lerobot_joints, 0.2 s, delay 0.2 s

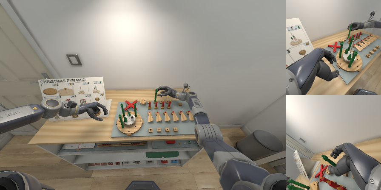R joints 17 59 -17 20 100 -73 -17, 684 -115 126, -18 97 -18, 98 18 0, 32, tips 14 24 124, 24 70 125, 7 70 125, -10 40 66, -21 39 59. L joints 77 104 -116 100 -23 31 152, 452 240 141, -15 -55 -82, -96 27 0, 31, tips 15 -24 124, 24 -70 125, 6 -70 125, -10 -40 66, -21 -39 60. Torso joints 626. Base. Camera 118 1 614, 74 0 -67, 1 -100 0
{"right_j1.pos": 16.9, "right_j2.pos": 58.7, "right_j3.pos": -17.4, "right_j4.pos": 19.9, "right_j5.pos": 100.5, "right_j6.pos": -72.6, "right_j7.pos": -16.7, "right_grip.pos": 33, "right_thumb_x.pos": 14.4, "right_thumb_y.pos": 23.6, "right_thumb_z.pos": 124.2, "right_index_x.pos": 23.8, "right_index_y.pos": 70.3, "right_index_z.pos": 125.4, "right_middle_x.pos": 6.7, "right_middle_y.pos": 70.4, "right_middle_z.pos": 125.2, "right_ring_x.pos": -9.7, "right_ring_y.pos": 40.1, "right_ring_z.pos": 65.7, "right_little_x.pos": -21.2, "right_little_y.pos": 38.8, "right_little_z.pos": 59.3, "left_j1.pos": 76.8, "left_j2.pos": 103.6, "left_j3.pos": -116.3, "left_j4.pos": 100.3, "left_j5.pos": -23.4, "left_j6.pos": 31.2, "left_j7.pos": 152.4, "left_grip.pos": 32, "left_thumb_x.pos": 14.6, "left_thumb_y.pos": -23.8, "left_thumb_z.pos": 124.3, "left_index_x.pos": 23.8, "left_index_y.pos": -69.8, "left_index_z.pos": 125.0, "left_middle_x.pos": 6.2, "left_middle_y.pos": -70.0, "left_middle_z.pos": 125.3, "left_ring_x.pos": -10.0, "left_ring_y.pos": -40.5, "left_ring_z.pos": 66.1, "left_little_x.pos": -21.3, "left_little_y.pos": -39.1, "left_little_z.pos": 59.7, "t1.pos": 626.1, "forward.pos": 0.0, "left.pos": 0.0, "turn_left.pos": 0.0}

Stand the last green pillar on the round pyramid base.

{"right_j1.pos": 16.2, "right_j2.pos": 56.8, "right_j3.pos": -17.4, "right_j4.pos": 22.7, "right_j5.pos": 100.1, "right_j6.pos": -71.2, "right_j7.pos": -15.7, "right_grip.pos": 33, "right_thumb_x.pos": 14.6, "right_thumb_y.pos": 24.2, "right_thumb_z.pos": 124.2, "right_index_x.pos": 23.8, "right_index_y.pos": 69.7, "right_index_z.pos": 125.3, "right_middle_x.pos": 6.6, "right_middle_y.pos": 70.4, "right_middle_z.pos": 125.1, "right_ring_x.pos": -9.8, "right_ring_y.pos": 39.9, "right_ring_z.pos": 65.1, "right_little_x.pos": -21.0, "right_little_y.pos": 38.9, "right_little_z.pos": 59.1, "left_j1.pos": 76.8, "left_j2.pos": 103.6, "left_j3.pos": -116.3, "left_j4.pos": 100.3, "left_j5.pos": -23.4, "left_j6.pos": 31.2, "left_j7.pos": 152.4, "left_grip.pos": 32, "left_thumb_x.pos": 14.7, "left_thumb_y.pos": -23.7, "left_thumb_z.pos": 124.4, "left_index_x.pos": 23.8, "left_index_y.pos": -69.9, "left_index_z.pos": 125.0, "left_middle_x.pos": 6.1, "left_middle_y.pos": -70.1, "left_middle_z.pos": 125.3, "left_ring_x.pos": -10.1, "left_ring_y.pos": -40.6, "left_ring_z.pos": 65.9, "left_little_x.pos": -21.1, "left_little_y.pos": -39.1, "left_little_z.pos": 59.9, "t1.pos": 626.1, "forward.pos": 0.0, "left.pos": 0.0, "turn_left.pos": 0.0}
